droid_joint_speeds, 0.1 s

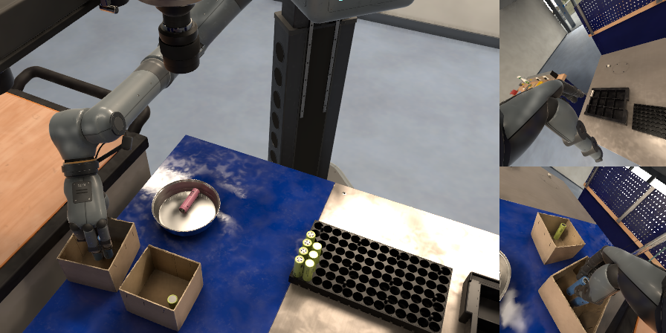R joints -13 40 38 85 58 -63 -29, 381 -692 79, 6 -1 -100, 98 -18 6, 8, tips 17 34 123, 25 60 125, 6 58 125, -14 43 56. L joints 104 47 -67 78 -103 86 -127, 606 -1 479, 0 0 -100, -100 0 0, 96, tips 17 13 122, 29 -106 123, 6 -107 125, -18 -107 121. Torso joints 696. Camera 993 -623 841, -65 25 -71, 35 94 1

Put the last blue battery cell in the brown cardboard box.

[0.02, -0.03, -0.04, -0.08, -0.01, 0.07, -0.06, 1.00, 0.000, 0.000, 0.000, 0.000, 0.000, 0.000, 0.000, 0.000, 0.000, 0.000, 0.000, 0.000, 0.00, -0.01, 0.00, 0.00, 0.00, 0.00, 0.00, 0.00, 0.000, 0.000, 0.000, 0.000, 0.000, 0.000, 0.000, 0.000, 0.000, 0.000, 0.000, 0.000, 0.000]
